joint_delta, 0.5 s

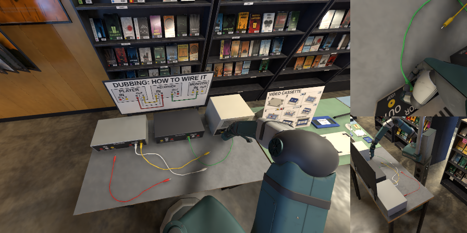R joints -42 43 100 14 -132, 530 374 33, 80 12 -59, -59 26 -76, 5, tips 18 32 106, 18 62 108, 7 43 74. Torso joints 665. Base. Head 57 51. Camera -19 237 750, 34 52 -78, 84 -54 0

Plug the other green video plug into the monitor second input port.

R506477573399452501t500500500i500499499m500501500 B500500500
